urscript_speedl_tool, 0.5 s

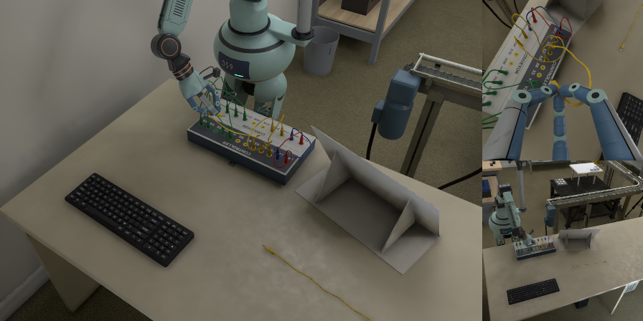R -93 916 1106, 51 85 -17, -57 18 -80, 8, tips 0 -18 147, 9 -3 142, -8 -3 142. Base. Camera 1147, 0 71 70, 100 0 0

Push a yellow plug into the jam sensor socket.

speedl(in_tool([0.009, -0.049, 0.000, -0.01, 0.39, 0.65]), a=5)
rq_move(240)
set_thumb([0.000, 0.000, 0.000])
set_index([0.000, 0.000, 0.000])
set_middle([0.000, 0.000, 0.000])
set_base([0.000, 0.000, 0.000])
